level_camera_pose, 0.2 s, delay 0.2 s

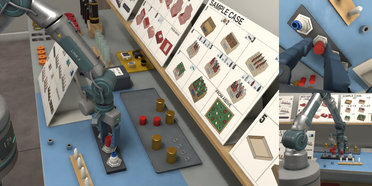R -111 825 952, -2 100 1, -78 -2 63, 38. Base. Camera 881, 1 54 84, 100 -2 0
R472706488498600501422498563038 B500500500

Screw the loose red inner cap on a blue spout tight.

R473706488498600500423498563000
